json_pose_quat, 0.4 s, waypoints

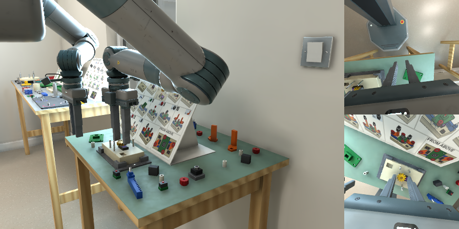R 331 -21 68, 0 0 -100, 24 -97 0, 40. L 239 163 56, 0 0 -100, -5 100 0, 28. Base. Camera -1 -801 367, 55 80 -25, 83 -56 0
{"right": {"position": [0.331, -0.021, 0.068], "rotation": [0.001, 0.993, 0.120, -0.002], "gripper": 0.040}, "left": {"position": [0.239, 0.163, 0.056], "rotation": [0.000, 0.023, -1.000, 0.001], "gripper": 0.028}, "base": [0.000, 0.000, 0.000]}

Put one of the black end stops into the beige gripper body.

{"right": {"position": [0.332, -0.078, 0.103], "rotation": [0.002, 0.965, 0.264, -0.002], "gripper": 0.036}, "left": {"position": [0.239, 0.163, 0.055], "rotation": [0.000, 0.023, -1.000, 0.000]}}
